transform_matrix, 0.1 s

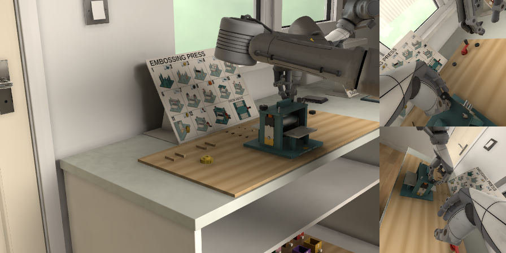R 566 -252 957, 0 0 -100, 50 86 0, 28, tips 15 29 134, 26 73 135, 7 73 135, -11 43 71. L 586 -50 914, 0 1 -100, -90 44 1, 16, tips 16 -33 135, 25 -65 135, 6 -65 135, -11 -44 65. Base. Camera -283 1229 1281, 69 -67 -29, -70 -71 -3
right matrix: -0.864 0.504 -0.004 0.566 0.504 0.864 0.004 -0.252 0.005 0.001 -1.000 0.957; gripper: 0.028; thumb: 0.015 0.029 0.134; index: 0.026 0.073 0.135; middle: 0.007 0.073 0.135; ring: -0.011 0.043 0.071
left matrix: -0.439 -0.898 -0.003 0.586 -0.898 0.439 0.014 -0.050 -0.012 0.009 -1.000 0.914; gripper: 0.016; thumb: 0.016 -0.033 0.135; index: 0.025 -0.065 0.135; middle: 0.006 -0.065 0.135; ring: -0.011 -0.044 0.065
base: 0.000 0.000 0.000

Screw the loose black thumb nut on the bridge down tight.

right matrix: -0.864 0.504 -0.005 0.566 0.504 0.864 0.004 -0.253 0.006 0.001 -1.000 0.957
left matrix: -0.789 -0.615 -0.005 0.587 -0.615 0.788 0.006 -0.049 0.001 0.008 -1.000 0.914; gripper: 0.001; thumb: 0.017 -0.046 0.131; index: 0.024 -0.061 0.134; middle: 0.006 -0.062 0.134; ring: -0.011 -0.045 0.062
